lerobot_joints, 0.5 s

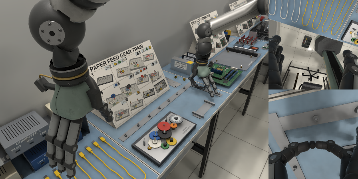R joints 99 75 -121 114 -69 -5 -33, 396 -410 827, -3 1 -100, -94 33 3, 9, tips 0 -16 129, 23 90 139, 0 11 131, -23 93 136. L joints -18 145 18 113 -56 42 -125, 474 340 1120, 0 0 -100, 0 -100 0, 126, tips 0 76 145, 23 -74 147, 0 -74 147, -23 -74 147. Torso joints 726. Base. Camera 233 533 1426, 44 -71 -55, -87 -49 -5
{"right_j1.pos": 99.1, "right_j2.pos": 74.8, "right_j3.pos": -121.1, "right_j4.pos": 114.4, "right_j5.pos": -69.4, "right_j6.pos": -5.2, "right_j7.pos": -32.7, "right_grip.pos": 7, "right_thumb_x.pos": 0.0, "right_thumb_y.pos": -15.7, "right_thumb_z.pos": 128.9, "right_index_x.pos": 23.0, "right_index_y.pos": 90.4, "right_index_z.pos": 138.5, "right_middle_x.pos": 0.0, "right_middle_y.pos": 11.0, "right_middle_z.pos": 131.1, "right_ring_x.pos": -23.0, "right_ring_y.pos": 93.5, "right_ring_z.pos": 136.2, "left_j1.pos": -18.2, "left_j2.pos": 145.1, "left_j3.pos": 18.4, "left_j4.pos": 112.8, "left_j5.pos": -55.7, "left_j6.pos": 42.1, "left_j7.pos": -125.0, "left_grip.pos": 100, "left_thumb_x.pos": 0.0, "left_thumb_y.pos": 75.7, "left_thumb_z.pos": 144.9, "left_index_x.pos": 23.0, "left_index_y.pos": -74.1, "left_index_z.pos": 146.5, "left_middle_x.pos": 0.0, "left_middle_y.pos": -74.1, "left_middle_z.pos": 146.5, "left_ring_x.pos": -23.0, "left_ring_y.pos": -74.1, "left_ring_z.pos": 146.5, "t1.pos": 726.2, "forward.pos": 0.0, "left.pos": 0.0, "turn_left.pos": 0.0}

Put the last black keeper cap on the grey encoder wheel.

{"right_j1.pos": 100.6, "right_j2.pos": 75.0, "right_j3.pos": -119.9, "right_j4.pos": 115.8, "right_j5.pos": -71.9, "right_j6.pos": -4.3, "right_j7.pos": -31.4, "right_grip.pos": 0, "right_thumb_x.pos": 0.0, "right_thumb_y.pos": -13.3, "right_thumb_z.pos": 127.3, "right_index_x.pos": 23.0, "right_index_y.pos": 90.0, "right_index_z.pos": 138.8, "right_middle_x.pos": 0.0, "right_middle_y.pos": 7.2, "right_middle_z.pos": 129.1, "right_ring_x.pos": -23.0, "right_ring_y.pos": 90.9, "right_ring_z.pos": 138.2, "left_j1.pos": -18.2, "left_j2.pos": 145.1, "left_j3.pos": 18.4, "left_j4.pos": 112.8, "left_j5.pos": -55.7, "left_j6.pos": 42.1, "left_j7.pos": -125.0, "left_grip.pos": 100, "left_thumb_x.pos": 0.0, "left_thumb_y.pos": 75.7, "left_thumb_z.pos": 144.9, "left_index_x.pos": 23.0, "left_index_y.pos": -74.1, "left_index_z.pos": 146.5, "left_middle_x.pos": 0.0, "left_middle_y.pos": -74.1, "left_middle_z.pos": 146.5, "left_ring_x.pos": -23.0, "left_ring_y.pos": -74.1, "left_ring_z.pos": 146.5, "t1.pos": 726.2, "forward.pos": 0.0, "left.pos": -0.1, "turn_left.pos": 0.0}
